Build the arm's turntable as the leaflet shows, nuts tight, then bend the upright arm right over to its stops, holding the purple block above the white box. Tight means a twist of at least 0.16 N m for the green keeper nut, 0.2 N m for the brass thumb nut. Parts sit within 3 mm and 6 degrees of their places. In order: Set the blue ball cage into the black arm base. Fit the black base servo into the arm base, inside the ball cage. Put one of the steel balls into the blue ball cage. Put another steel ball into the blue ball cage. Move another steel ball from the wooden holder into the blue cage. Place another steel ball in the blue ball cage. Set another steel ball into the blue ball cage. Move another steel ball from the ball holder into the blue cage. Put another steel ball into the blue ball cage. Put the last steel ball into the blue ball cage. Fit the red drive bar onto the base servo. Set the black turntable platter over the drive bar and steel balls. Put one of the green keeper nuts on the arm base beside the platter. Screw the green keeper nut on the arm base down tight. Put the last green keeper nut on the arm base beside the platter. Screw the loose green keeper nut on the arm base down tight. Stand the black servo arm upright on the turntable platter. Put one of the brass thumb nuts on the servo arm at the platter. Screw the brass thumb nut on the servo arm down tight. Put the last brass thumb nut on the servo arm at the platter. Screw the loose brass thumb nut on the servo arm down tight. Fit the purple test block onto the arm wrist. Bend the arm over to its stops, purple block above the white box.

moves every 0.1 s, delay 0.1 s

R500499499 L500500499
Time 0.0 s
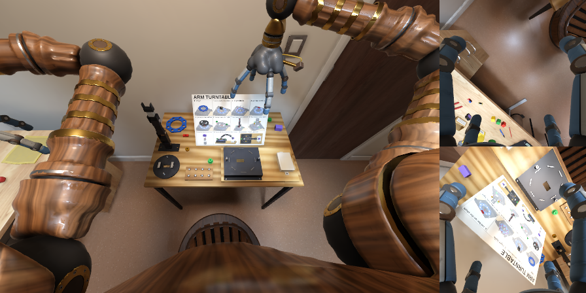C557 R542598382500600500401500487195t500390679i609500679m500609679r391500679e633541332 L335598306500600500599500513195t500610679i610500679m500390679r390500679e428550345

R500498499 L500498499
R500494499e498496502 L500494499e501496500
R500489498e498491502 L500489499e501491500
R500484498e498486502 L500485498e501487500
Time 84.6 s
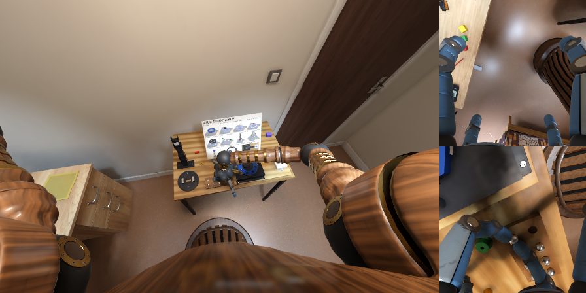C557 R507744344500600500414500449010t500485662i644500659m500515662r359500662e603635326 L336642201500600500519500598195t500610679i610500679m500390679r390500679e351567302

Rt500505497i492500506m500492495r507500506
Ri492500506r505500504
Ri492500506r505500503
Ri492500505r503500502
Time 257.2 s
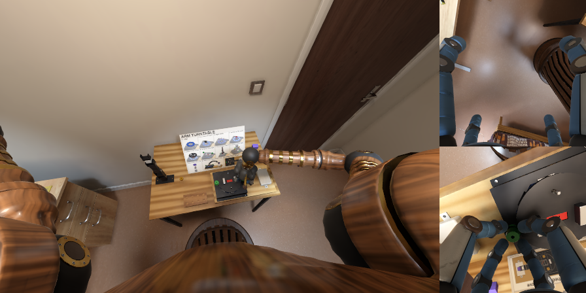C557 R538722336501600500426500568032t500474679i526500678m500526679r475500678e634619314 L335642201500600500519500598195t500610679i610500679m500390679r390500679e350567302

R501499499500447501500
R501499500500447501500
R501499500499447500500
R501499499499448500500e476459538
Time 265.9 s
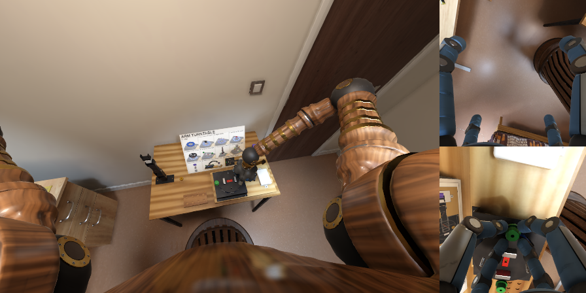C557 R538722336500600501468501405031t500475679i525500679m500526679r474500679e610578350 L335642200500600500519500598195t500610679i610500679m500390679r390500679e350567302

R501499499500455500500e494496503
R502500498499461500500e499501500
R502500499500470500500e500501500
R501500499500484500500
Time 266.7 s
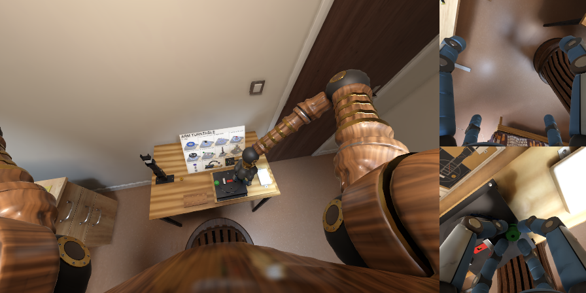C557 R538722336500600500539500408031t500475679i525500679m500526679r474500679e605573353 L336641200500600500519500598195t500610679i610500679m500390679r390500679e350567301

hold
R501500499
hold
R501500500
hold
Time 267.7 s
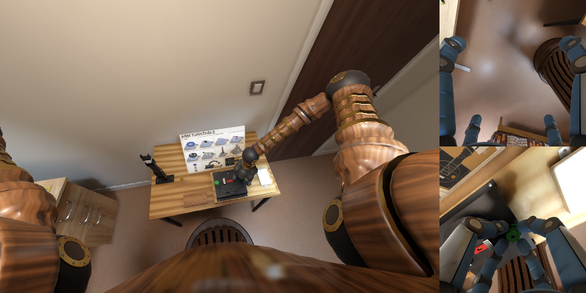C557 R538722336500600500537500407025t500478679i523500679m500523679r476500679e608575351 L336641200500600500519500598195t500610679i610500679m500390679r390500679e350567301

R502500499500510500500t500502499i498500499m500498499r501500499
R501500499500519500500t500505497i495501497m501494496r505500497
R501500499500528500500t500506497i494501496m500493496r505500497
R501500498500537500500t500506497i493501496m500492496r506499497
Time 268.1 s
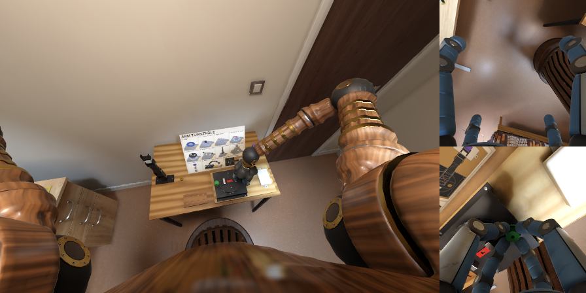C557 R538723336500600500516500401021t500480679i520499678m500520679r479501678e614582347 L336642200500600500519500598195t500610679i610500679m500390679r390500679e350567301

R501499498501546500500t500508496i490501495m499489495r509499496
R501499498501551500500t500510494i488501493m499486492r511499494
R501499499500553500500i487501493r512500494
R501499499500553500500
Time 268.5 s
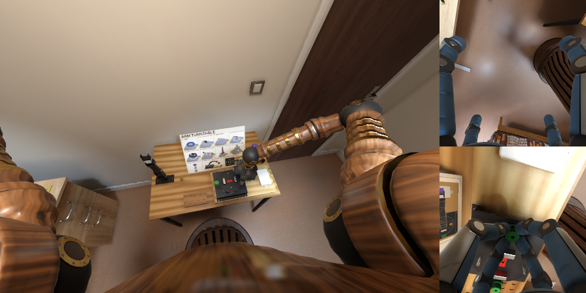C557 R538723336500600500448500415019t500481678i519499678m500519678r480500677e627597334 L336642200500600500519500598195t500610679i610500679m500390679r390500679e350567301

R500499499500552500500t500511494i487501493m500485492r513500493
R500499499501552500500t500512494i485501492m500483491r515500492
R500499499501552500500t500512493m500482490
R501499499500552500500m499483490
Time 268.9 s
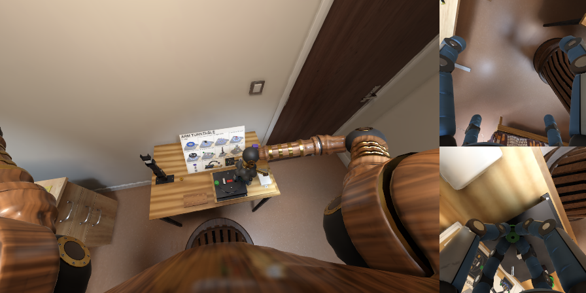C557 R538723336500600500405500469019t500481678i519500678m500519678r481500677e633611321 L335642200500600500519500598195t500610679i610500679m500390679r390500679e350567301

R501499499500553500500r514499492
R500499499500553500500t500512494
R500498499501552500500
R501499499501552499500
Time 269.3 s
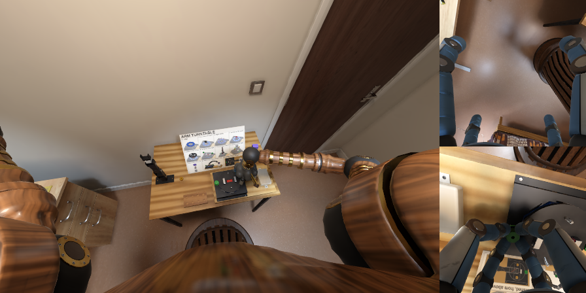C557 R538723336499600499417500556019t500481678i519500678m500519678r481500677e634633298 L335642200500600500519500598195t500610679i610500679m500390679r390500679e350567302

R501499499500552500500
R501499499500552500500t500511494i486500493m499484492r513500493
R501499499500552499500t500510494i487500493m499485492r512500493
R501499499500552499500
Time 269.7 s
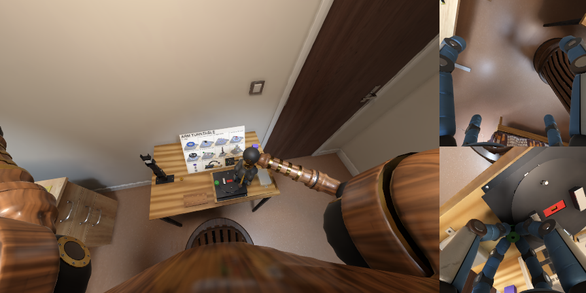C557 R538723336499600500482500598019t500481678i519500678m500520678r481501677e626649280 L335642201500600500519500598195t500610679i610500679m500390679r390500679e350567302

R501499499500553500500m499486492r511499494
R501499499501553500500m499485492
R501499499500552499500t500511494i486501492m498484491r512498493
R501498499500552499500t500509495i489503494m496488493r509497495
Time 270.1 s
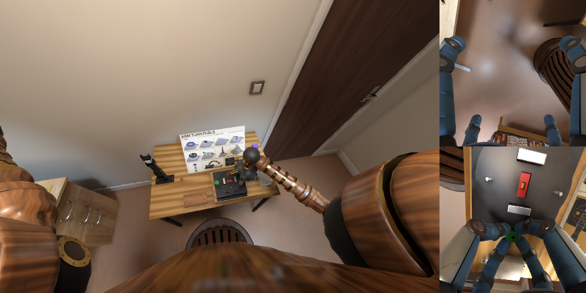C557 R538723336499600500558501581019t500481678i520497678m503520678r481502677e613662263 L335642201500600500519500598195t500610679i610500679m500390679r390500679e350567302

R501499499500552499500i489506494m493488493
R501499499500549499500t500510494i487509493m491486492r510493494e479511487
R501499499500543499500t500511494i487510493m490485492r511492494e499501503
R501499500500537500500t500513493i484511491m490482490r513492493e512494512
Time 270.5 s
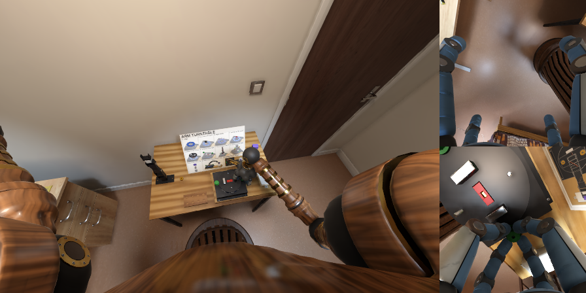C557 R538723336500600500598500519019t500481678i519495678m505520678r482504676e606666258 L336642201500600500519500598195t500610679i610500679m500390679r390500679e351567302

R502499499500532500500i482511490m489481489r515491492e515492513
R502499498500527500500i484512491m487482489r516488491e514492513
R501498498500523500500i486515492m485483490r516486491e513492512
R501498498500515500500i487517492m484483490r516485491e509494508
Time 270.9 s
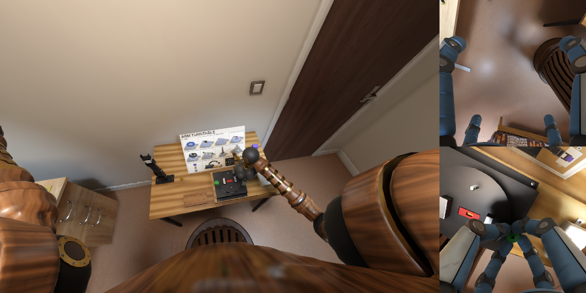C557 R538723336500600500597500475018t500482678i517493677m507519677r481504677e611662262 L336641201500600500519500598195t500610679i610500679m500390679r390500679e350567302

hold
Rt501512493m487483490r515488491
hold
R501499499500501500500t501511494i487506493m493485492r513494493
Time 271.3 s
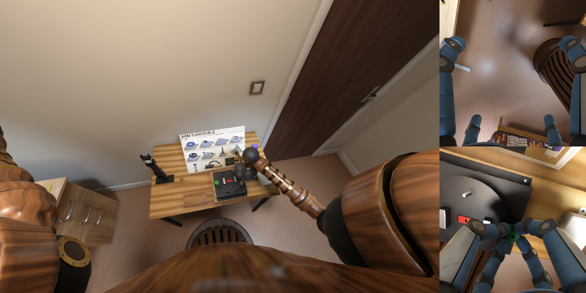C557 R538723336500600500594500467019t500481678i519498678m503519678r481503677e613662263 L336642201500600500519500598195t500610679i610500679m500390679r390500679e350567302

Rt500505498i494504497m496493497r506496497
Rt500499500i501500500m501500500r500499500
Rm500501500r499499500
Rt500499500i501501500m499502500r498499500
Rt500498499i502501499m498502499r498499499
Rt500497499i503501499m499503499r497500499
Rr498500500
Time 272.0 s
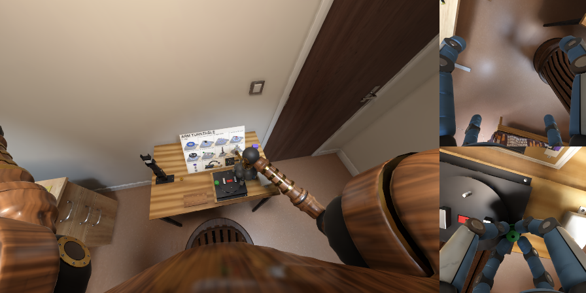C557 R538722336500600500594500466025t500478678i522497678m503522678r478502677e612662264 L336642201500600500519500598195t500610679i610500679m500390679r390500679e351567302

Rt500498500m499502500
R501495499i502501501m498502501r499499502
R501489499t500499501i501502502r498498502
R501484499i501502501
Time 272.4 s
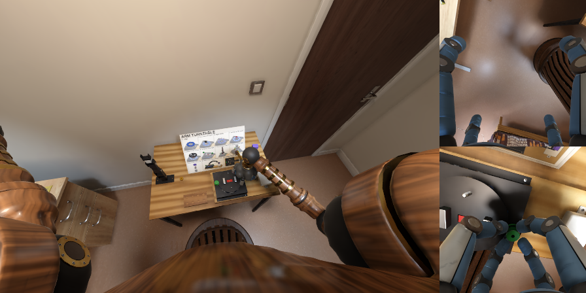C557 R538721336500600500594500466029t500475678i525498678m501524678r476502678e612662264 L336642201500600500519500598195t500610679i610500679m500390679r390500679e351567302

R502482499m499501501
R501487499
R501495499i501500500
hold
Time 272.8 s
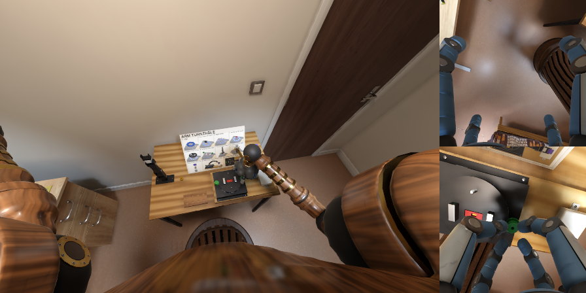C557 R538715336500600500594500466031t500475679i525500678m500526679r475500678e612662264 L336642201500600500519500598195t500610679i610500679m500390679r390500679e351567302

hold
R492498498500497500500t500499500i501500500m500501500r498500500
R480495496500492500500t500493500i506500500m500506500r493500500
R467492493500487500500t500488500i512500500m500512500r488500500
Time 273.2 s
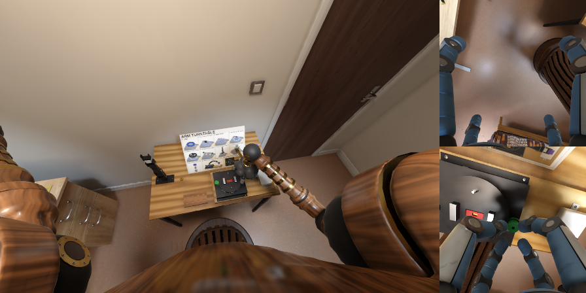C557 R535714336500600500595500469033t500474679i526500679m500526679r474500678e610663267 L335642201500600500519500598195t500610679i610500679m500390679r390500679e350567302

R457490492500483500500t500485500i515500500m500515500r485500500
R453489493500481500500
R452488494500481500500
R460488496501483501500e465510514
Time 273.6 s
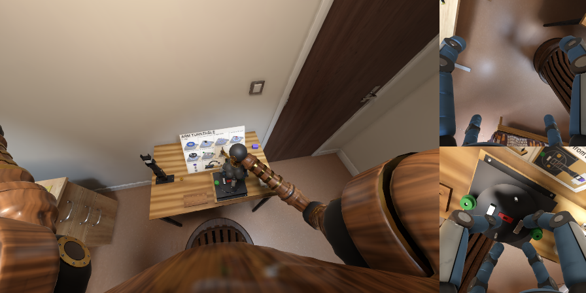C557 R517710333500600499600500495063t500458679i541500678m500541679r460500678e596667276 L336642201500600500519500598195t500610679i610500679m500390679r390500679e351567302

R471490499501487501500e470508508
R478490502501489501500
R479490502500489500500
R479491503500490500500e483498520
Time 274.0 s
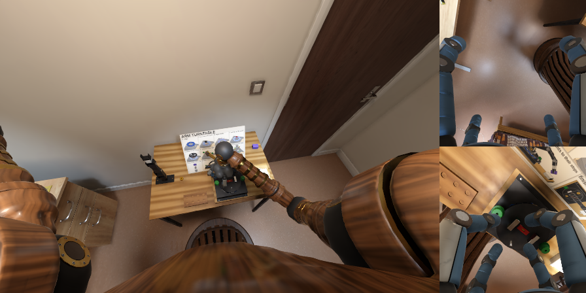C557 R504705333500600500599500515065t500458679i542500679m500542679r458500678e584669280 L336642201500600500519500598195t500610679i610500679m500390679r390500679e351567302

R478490504501490500500e492492530
R479489506501489501500e494490534
R478488506500489501500e491490532
R479488506500489501500e492486536
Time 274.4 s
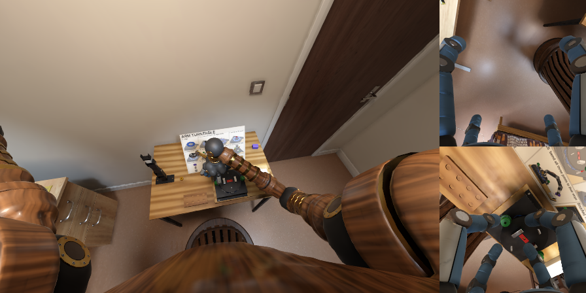C557 R495702335501600500596499529065t500458679i542500679m500542679r458500678e582667290 L336642201500600500519500598195t500610679i610500679m500390679r390500679e351567302

R476486508501487501500e496476549
R472483511501485501500e492471555
R469480513500484501500e483473549
R464477516500481502500e474472545
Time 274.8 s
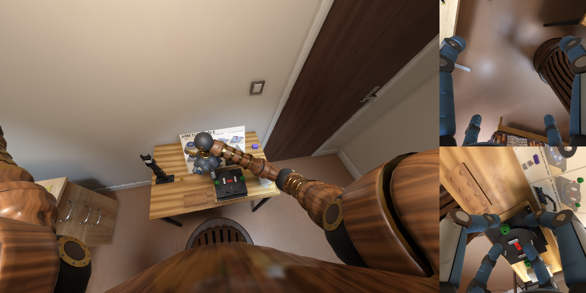C557 R481694340501600500586499550065t500458679i542500679m500542679r458500678e575655315 L336642201500600500519500598195t500610679i610500679m500390679r390500679e351567302

R459473519500478502500e468467545
R457470521500476501500e464463544
R456469521500476501500e462461540
R456469519500476502500e461461535
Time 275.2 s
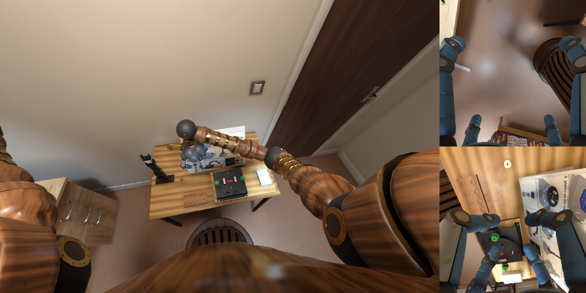C557 R465685347501600500568499573065t500458679i542500679m500542679r458500678e564643330 L336642200500600500519500598195t500610679i610500679m500390679r390500679e351567302

R456468516500476502500e460461530
R456467512500477501500e458461524
R455467509501478501500e457460519
R455467502501478502500e457463513
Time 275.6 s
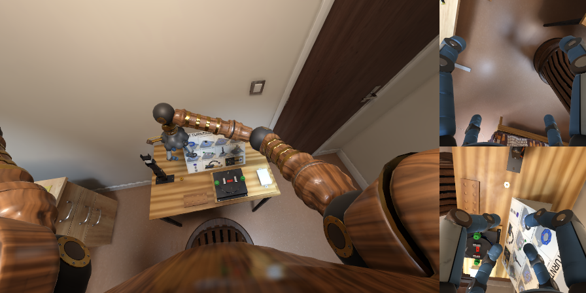C557 R443669354501600499534500594065t500458679i542500679m500542679r458500678e540621345 L336641200500600500519500598195t500610679i610500679m500390679r390500679e351567301

R456467495500480501500e457465508
R458468488500482501500e460457509
R460470481501484501500e464448511
R463473478501486501500e465454505
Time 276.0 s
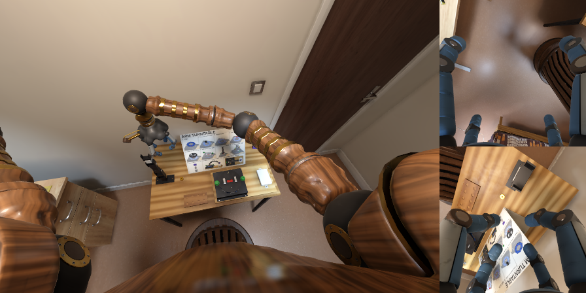C557 R423655351501600500505500600065t500458679i542500679m500542679r458500678e523602349 L336642200500600500519500598195t500610679i610500679m500390679r390500679e351567301

R465476477500488501500e464470495
R472486480500490501500
R481498486500493501500
R492509493500496501500
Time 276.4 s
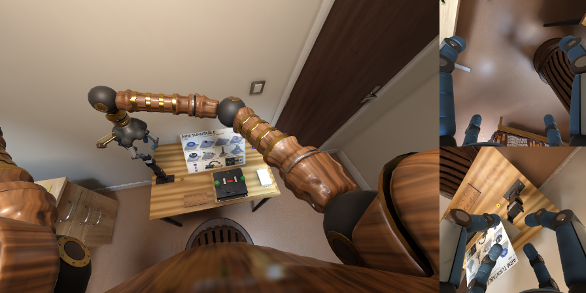C557 R409648343501600500489500599065t500458679i542500679m500542679r458500678e512594347 L337642200500600500519500598195t500610679i610500679m500390679r390500679e351567302

R499516497
R502513500
hold
hold
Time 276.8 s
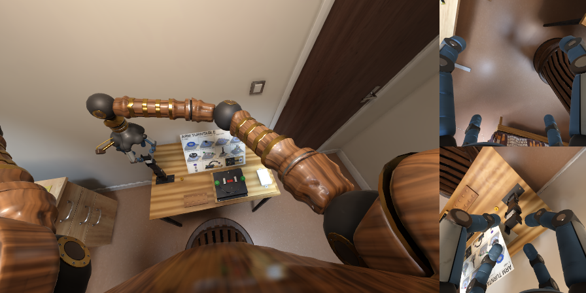C557 R407653342500600500485500599065t500458679i542500679m500542679r458500678e510597345 L337642200500600500519500598195t500610679i610500679m500390679r390500679e351567302

R501499498
hold
hold
R502510499
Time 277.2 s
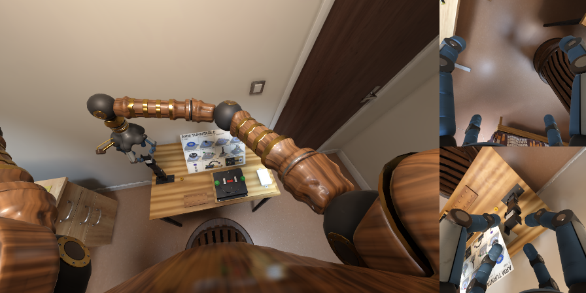C557 R407653342500600500485500599065t500458679i542500679m500542679r458500678e511597345 L337642200500600500519500598195t500610679i610500679m500390679r390500679e351567302

R501522498e499509496
R501537498e499515494
R500548499e499520491
R501550499e499522490
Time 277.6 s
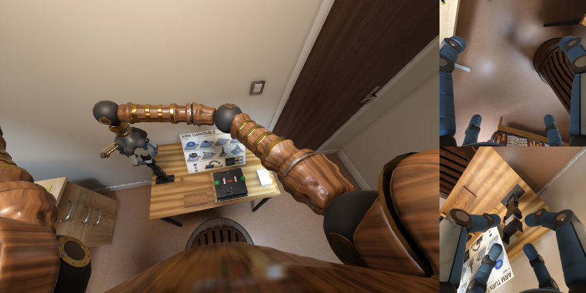C557 R407662341500600500485500599065t500458679i542500679m500542679r458500678e511601344 L336641200500600500519500598195t500610679i610500679m500390679r390500679e351567302

R501544498e500518491
R502532499
R502520499
R501508499
